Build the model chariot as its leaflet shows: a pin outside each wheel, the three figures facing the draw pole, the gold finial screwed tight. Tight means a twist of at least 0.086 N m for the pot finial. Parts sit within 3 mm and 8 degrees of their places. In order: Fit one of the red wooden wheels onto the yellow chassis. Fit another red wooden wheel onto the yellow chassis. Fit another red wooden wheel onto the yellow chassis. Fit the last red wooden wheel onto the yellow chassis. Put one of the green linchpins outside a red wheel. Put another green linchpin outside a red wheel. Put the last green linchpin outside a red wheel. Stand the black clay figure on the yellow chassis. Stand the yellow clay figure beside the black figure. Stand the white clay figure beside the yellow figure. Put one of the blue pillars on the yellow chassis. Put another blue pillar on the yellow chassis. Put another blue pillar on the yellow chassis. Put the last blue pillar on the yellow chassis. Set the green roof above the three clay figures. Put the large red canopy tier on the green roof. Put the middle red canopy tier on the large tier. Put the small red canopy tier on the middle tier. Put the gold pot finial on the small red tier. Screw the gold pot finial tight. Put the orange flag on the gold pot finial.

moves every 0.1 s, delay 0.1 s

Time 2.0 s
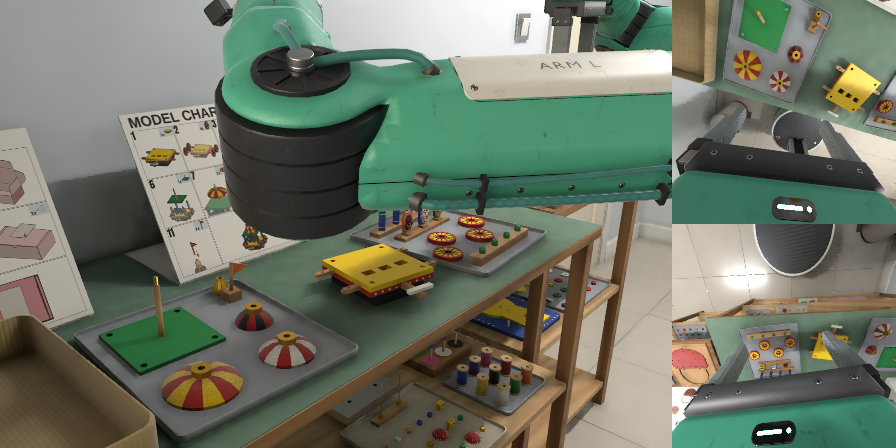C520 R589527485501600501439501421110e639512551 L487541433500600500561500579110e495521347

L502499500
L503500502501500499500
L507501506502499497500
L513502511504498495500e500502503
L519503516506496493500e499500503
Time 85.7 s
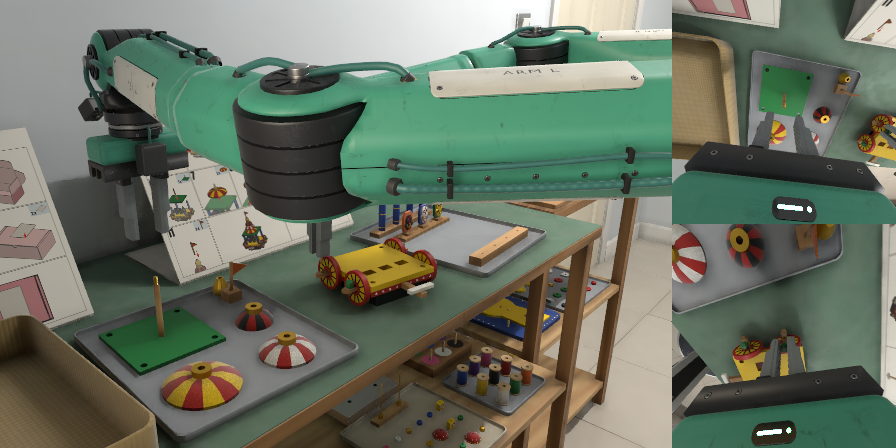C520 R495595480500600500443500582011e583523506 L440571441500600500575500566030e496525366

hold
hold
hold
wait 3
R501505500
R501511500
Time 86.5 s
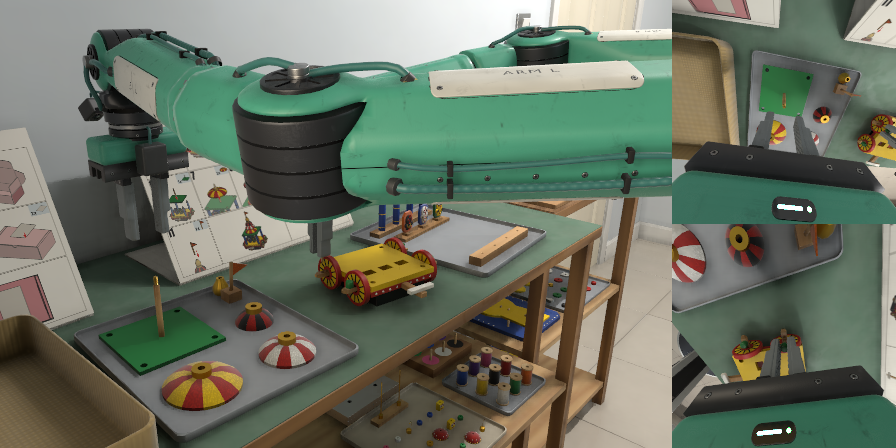C520 R495595480500600500443500582011e584523506 L440571441500600500575500566030e496525366

R502512500
R502507500
R502503500
hold
hold
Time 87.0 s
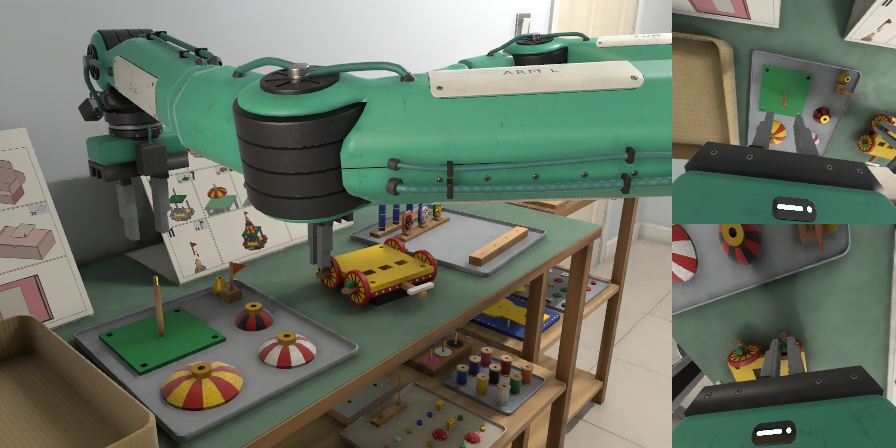C520 R495599480500600500443500582011e583526505 L440571441500600500575500566030e496525366

hold
R501502500500501500500
R501504500
R501506501
R502505501
hold
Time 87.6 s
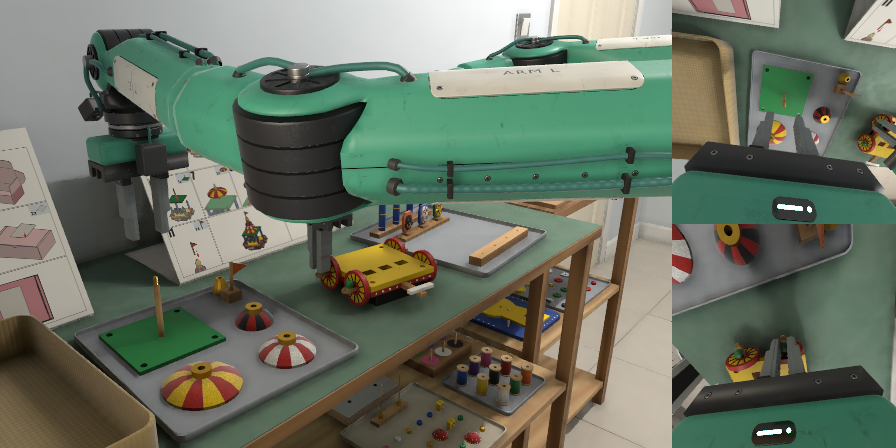C520 R495602480500600500443500582011e583527505 L440571441500600500575500566030e496525366

hold
hold
R501499500500500500514
R501499500500500500511
hold
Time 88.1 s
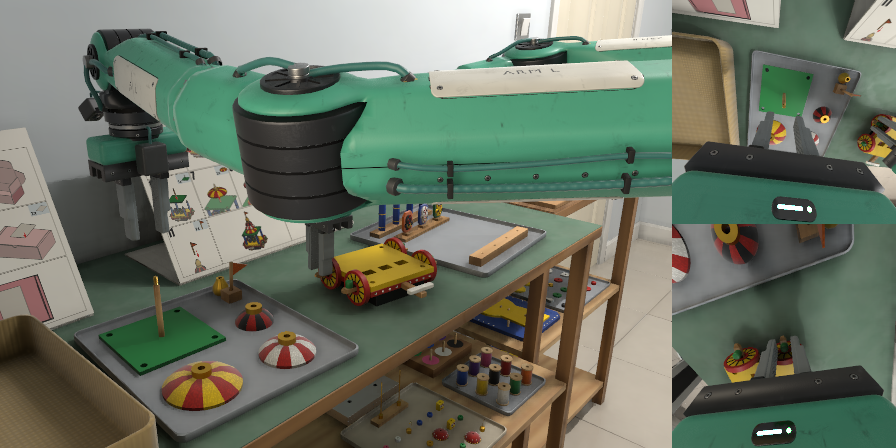C520 R495602480500600500443500582023e583527505 L440571441500600500575500566030e496525366

hold
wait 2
R502484500
R503469501
R507457508500499500500
R514455517500497500500
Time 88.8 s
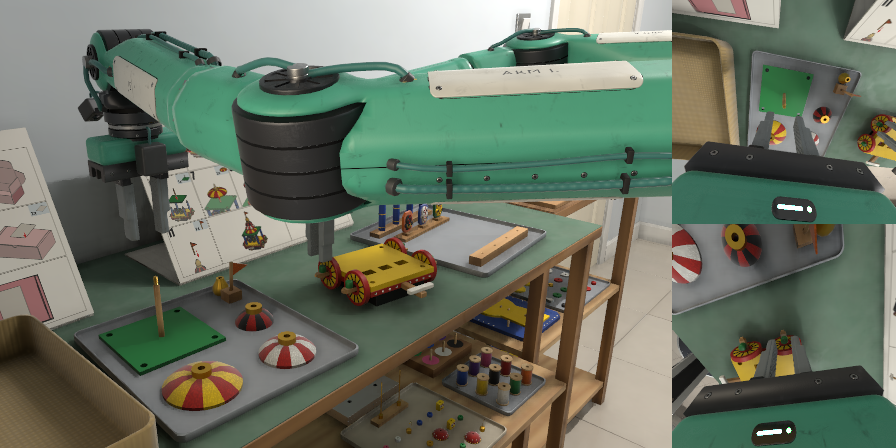C520 R496594481500600500443500582022e584524506 L440571441500600500575500566030e496525366

R523467530500496500500
R531483541500495500504
R534494546500494500500
R535498548500494500500e531494536
R535499547500494500500e534496534
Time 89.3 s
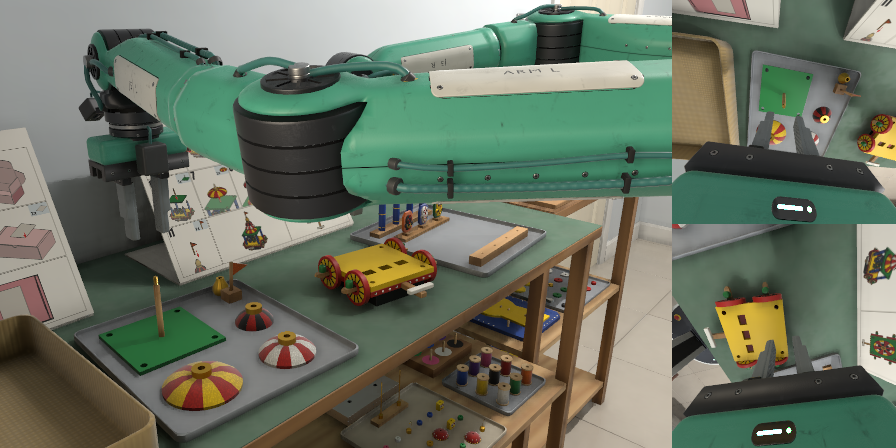C520 R509582499499600500436499577026e596515523 L440571441500600500575500566030e496525366

R535499547500494500500
R535500547500494499500
R535500548500494499500
R535501547500495499503
R533503544500495500500
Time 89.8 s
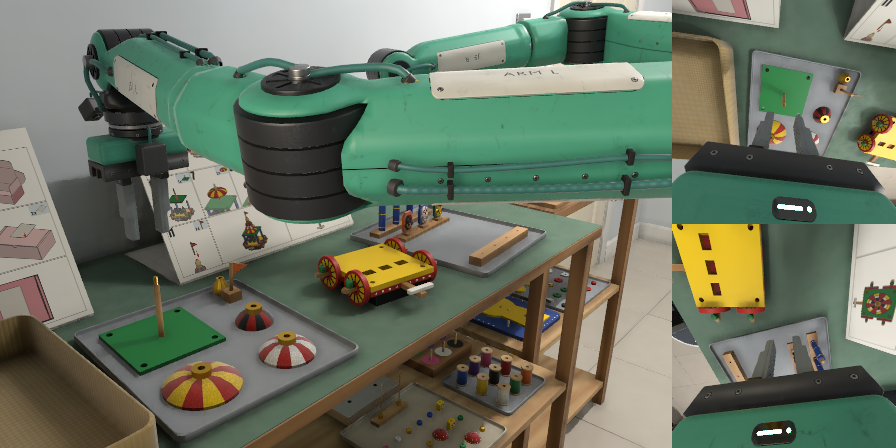C520 R527583523500600500428500570027e616514540 L440571441500600500575500566030e496526366

R528512537500495500495
R521522527500496500500
R512526515
R505523506
R502514501
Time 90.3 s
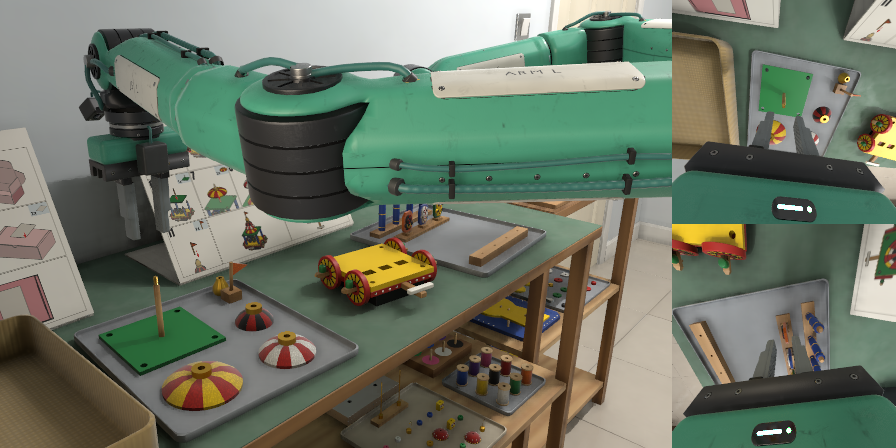C520 R538592538500600500424500565024e629518548 L440571441500600500575500566030e496526366

hold
hold
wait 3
R500499499
hold
R500499499
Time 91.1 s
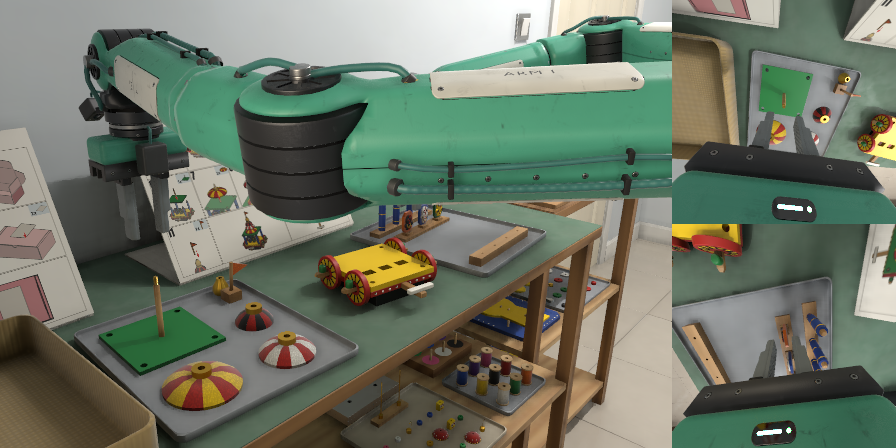C520 R538595538500600500424500565024e629520547 L440571441500600500575500566030e496526366

hold
hold
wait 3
R501508500
R502516501e496506498
R502518501
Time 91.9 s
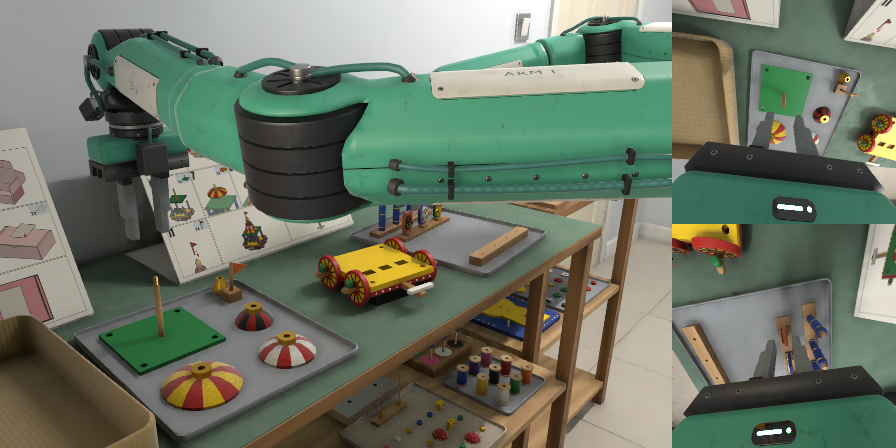C520 R538596538500600500424500565024e629520547 L440571441500600500575500566030e496526366

R501513500
R501507499
hold
R501499500
R501499500500500500476
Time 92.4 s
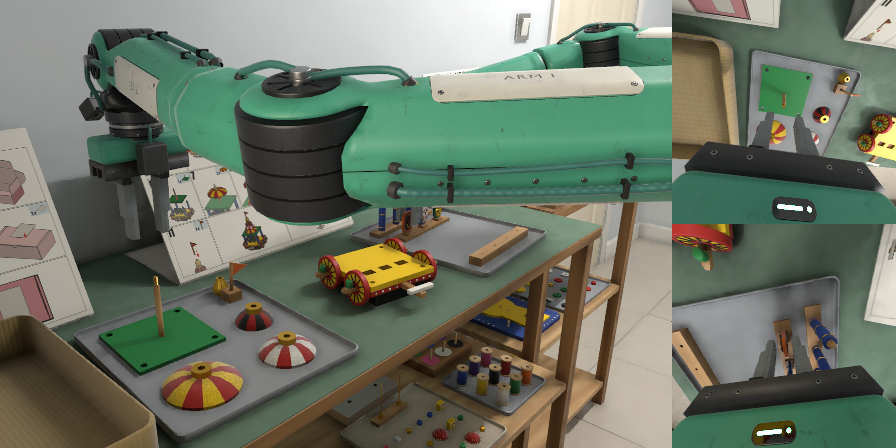C520 R538602538500600500424500565024e628523547 L440571441500600500575500566030e496526366

hold
hold
hold
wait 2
R501487499
R501475496
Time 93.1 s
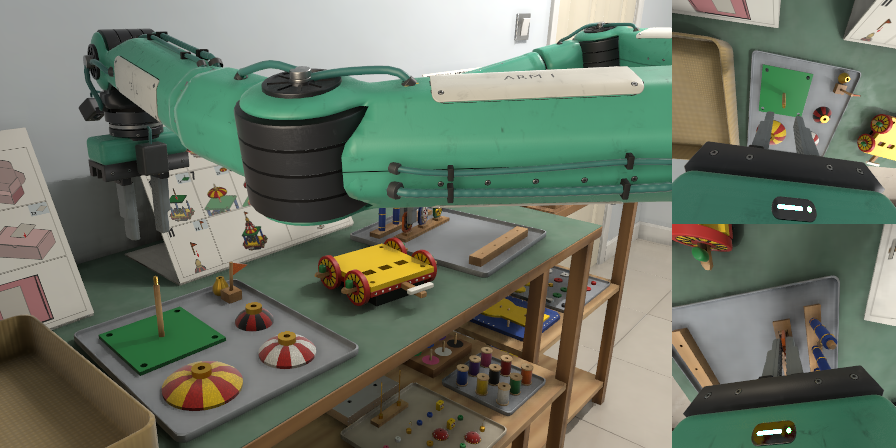C520 R538602538500600500424500565007e628523547 L440571441500600500575500566030e496526366

R499464487500502500500
R498462477500503500500
R495468465500505500500
R493478456500506500500
R493485452500506499500
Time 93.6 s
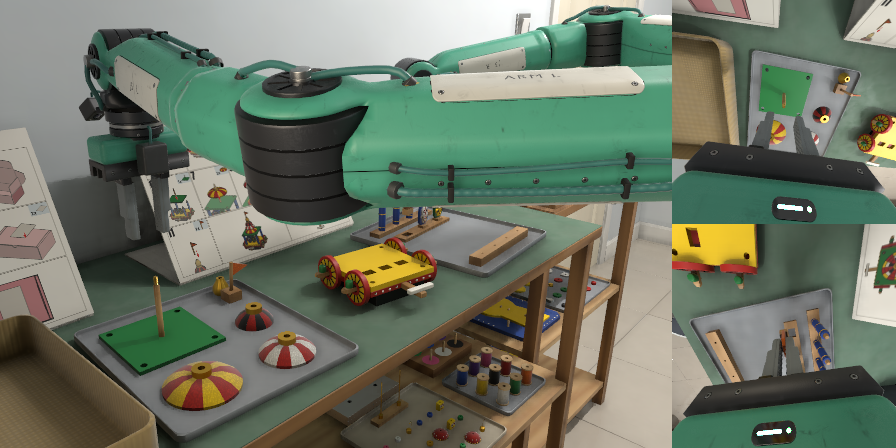C520 R537586529499600500427499569007e627515546 L440571441500600500575500566030e496526366

R493487451499506500500
R493488450499507500500e477491485
R493489451500507500500
R493490451500507500500
R494494453499506500500
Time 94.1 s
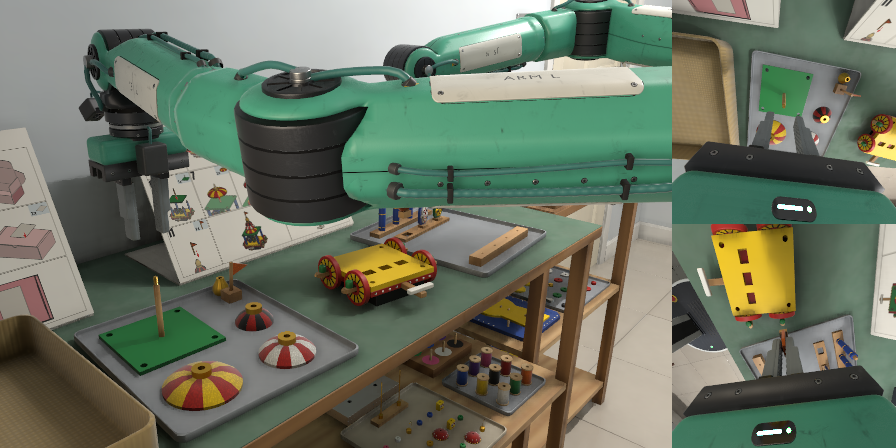C520 R532580504500600500436500577007e616510540 L440571441500600500575500566030e496526366

R495506462499505500500
R497517474500504500500
R499522486
R500520494
R501512498
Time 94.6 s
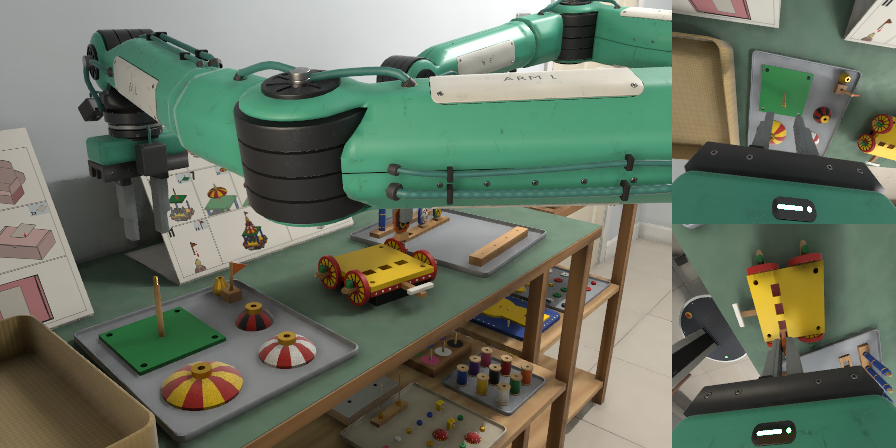C520 R528585486500600500443500582007e606513533 L440571441500600500575500566030e496526367

hold
hold
hold
hold
R502499501
R502499502
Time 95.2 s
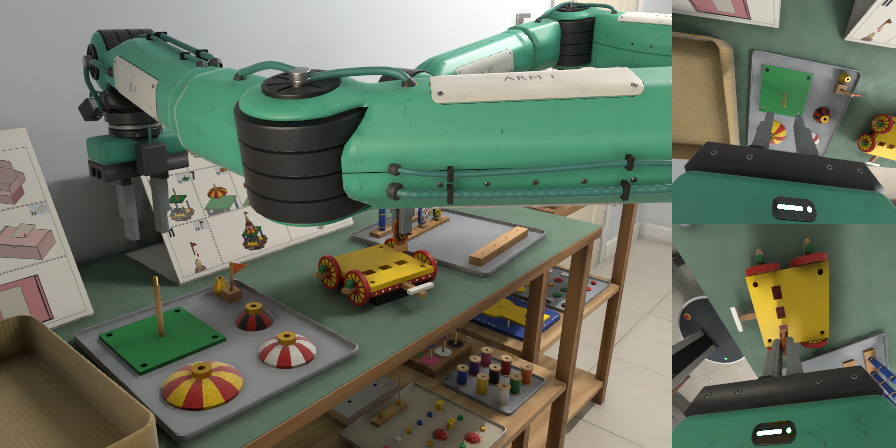C520 R528588486500600500443500582007e606514533 L440571441500600500575500566030e496526366

hold
hold
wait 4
R502507499
R502515499500501500500
R501516499
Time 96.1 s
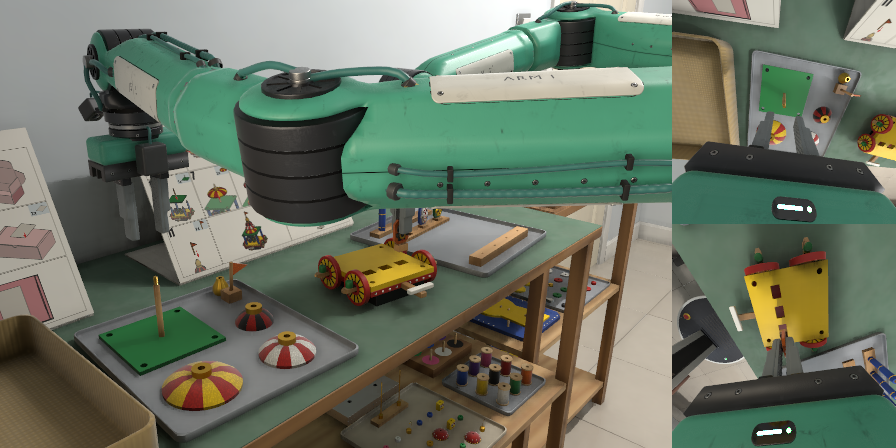C520 R529590486500600500443500582007e606515533 L440571441500600500575500566030e496526366

R501510500
R502504500
R502501500
hold
R501499500
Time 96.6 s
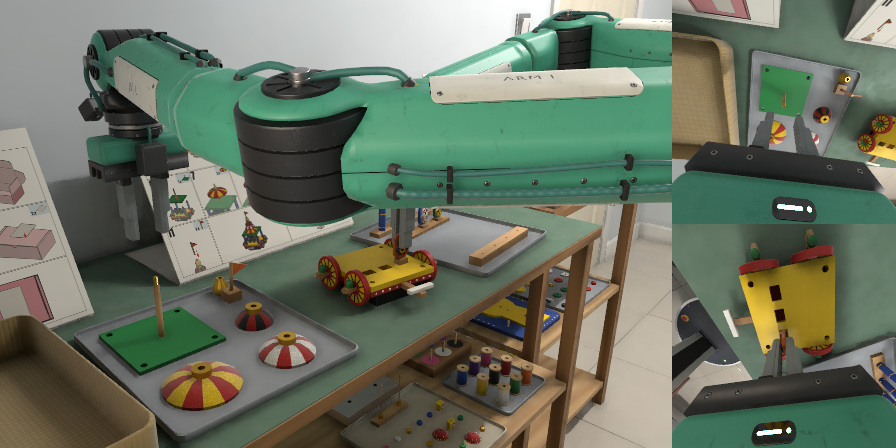C520 R529594486500600500443500582007e606517533 L440571441500600500575500566030e496526366

R501499500
R501502500
R501505500
hold
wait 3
R502500500500500500517
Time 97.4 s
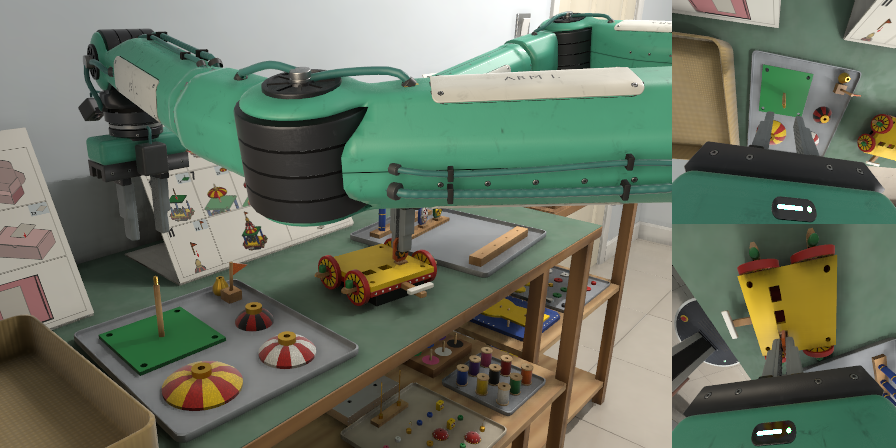C520 R528595486500600500443500582007e605518532 L440571441500600500575500566030e496526366

hold
hold
hold
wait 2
R501486500
R502472502
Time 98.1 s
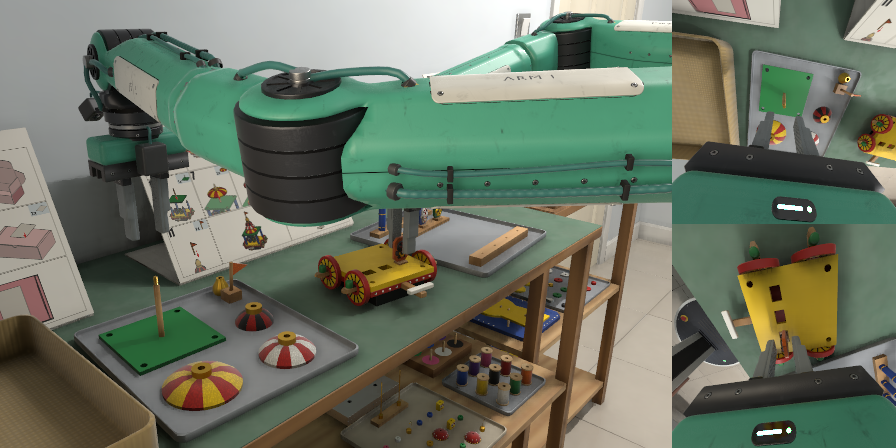C520 R529594486500600500443500582024e606517532 L440571441500600500575500566030e496526366

R505460510500499501500
R509459521500498500500
R514471535500497500500
R518487546500495500500e529493520
R520499551500495500500
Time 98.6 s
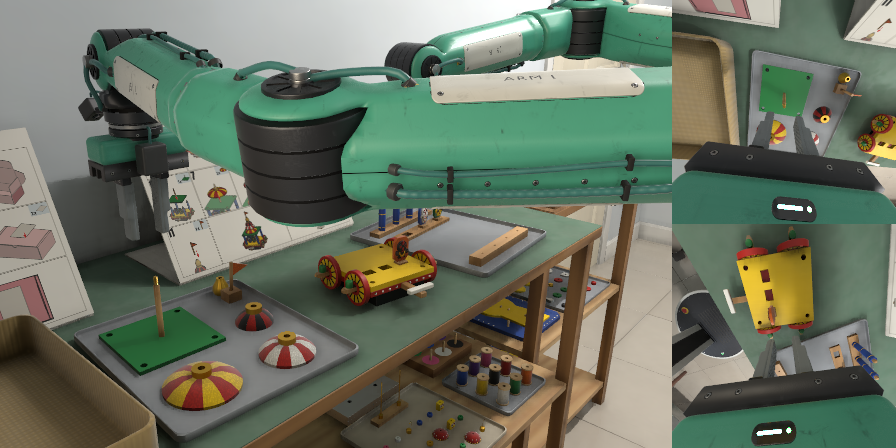C520 R533578497500600500440500580024e613510537 L440571441500600500575500566030e496526367

R520502552500495500500
R520503551500495500500
R520503552500495500500
R520503551500495500500
R520503551501495500500
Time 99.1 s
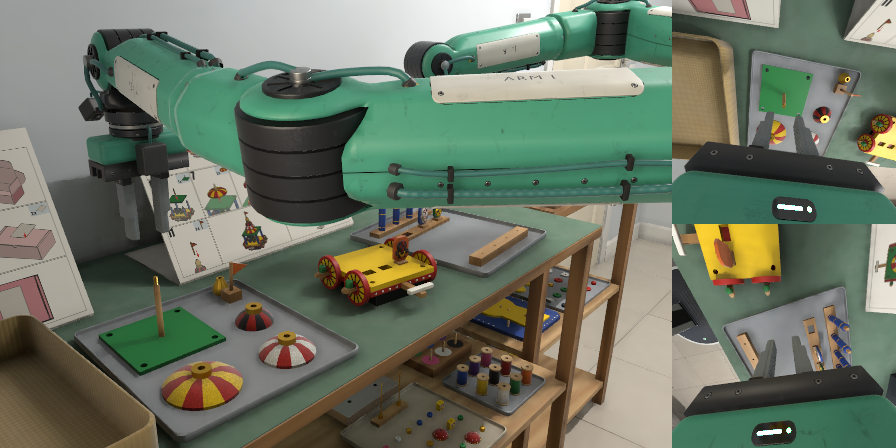C520 R543580524500600500433500574024e630511548 L440571441500600500575500566030e496526366

R520503552501495500500e523501509
R519503551500495500500e523503508
R519504549500496500500e520506507
R519508547501496500500e515507505
R515516538501496500500
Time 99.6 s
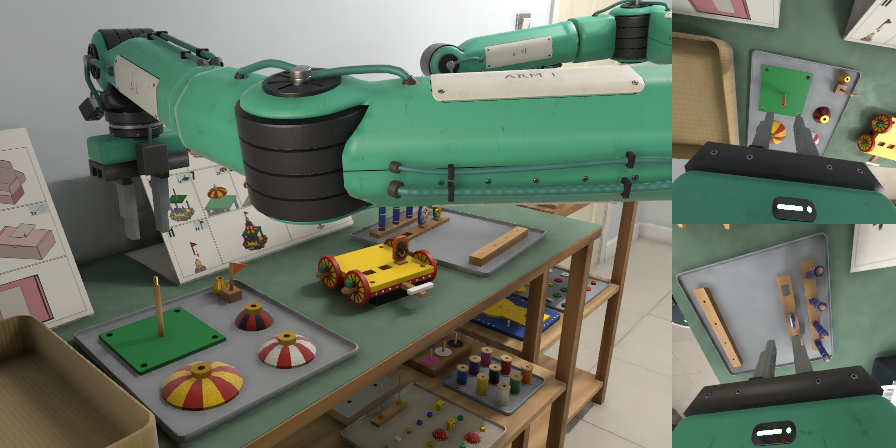C520 R554582550500600500427500568024e645513553 L440571441500600500575500566030e496526366

R510524526
R506525514500499500500
R503522505
R501513501
hold
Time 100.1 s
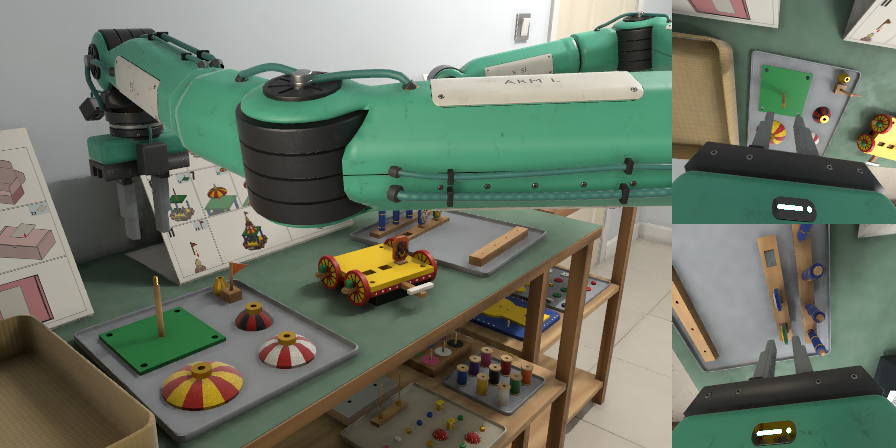C520 R557594560500600499425500566024e648518554 L440571441500600500575500566030e496527367

R501499499
hold
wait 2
R500499499
R500499498
hold
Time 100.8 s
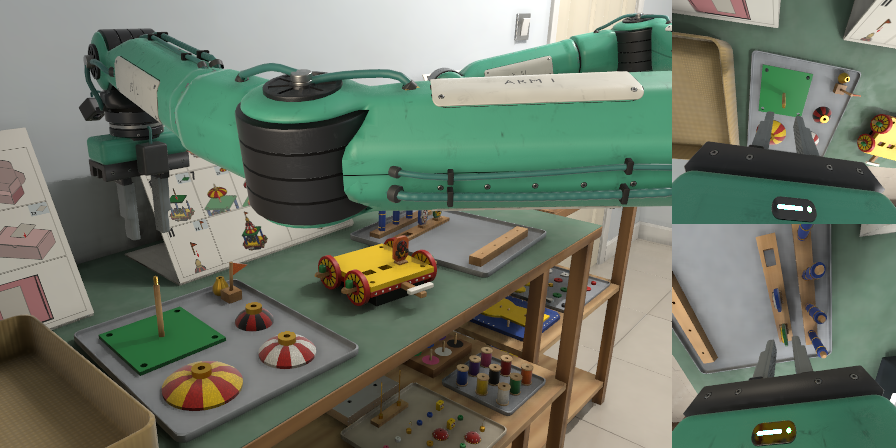C520 R557595560500600500425500566024e648519554 L440571441500600500575500566030e496527367

hold
hold
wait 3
R501508500
R501516500500499500500
R501518500
